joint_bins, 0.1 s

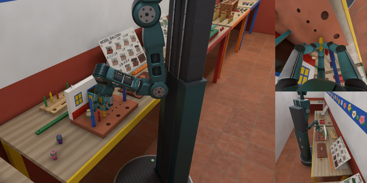R joints 18 -17 132 -41 -112 -94, 252 -122 94, 12 -1 -99, 48 87 5, 7, tips 0 -13 152, 10 6 152, -10 6 152. Torso joints 710. Base. Camera 424 821 774, -30 -79 -53, -94 35 0

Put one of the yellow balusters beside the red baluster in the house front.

127 128 127 128 128 129 0 128 128 128 128 128 128 128 128 128 128 128 128 128
